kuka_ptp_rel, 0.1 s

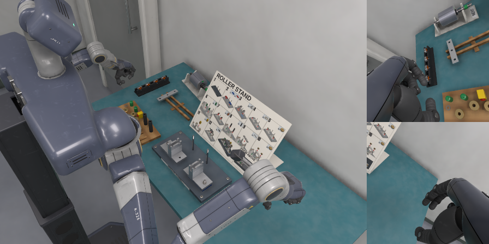R joints 102 75 -57 96 84 -87 -12, 364 -519 367, -1 0 -100, 100 0 -1, 41, tips 15 19 124, 23 74 126, 6 75 125, -10 40 66, -22 39 60. L joints 101 51 -93 122 36 -75 31, 395 357 200, -1 0 -100, -97 -26 1, 13, tips 18 -27 107, 17 -67 108, 7 -44 74, -10 -41 66, -21 -39 59. Torso joints 735. Base. Camera -109 -733 1130, 42 56 -71, 79 -61 0

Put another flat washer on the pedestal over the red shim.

R: PTP_REL {A1 0.02, A2 -0.06, A3 -0.04, A4 0.05, A5 -0.05, A6 0.03, A7 0.00}
R: GRIP(40.3)
L: PTP_REL {A1 1.47, A2 1.51, A3 -4.63, A4 -3.00, A5 -1.58, A6 5.48, A7 2.03}
L: GRIP(13.7)
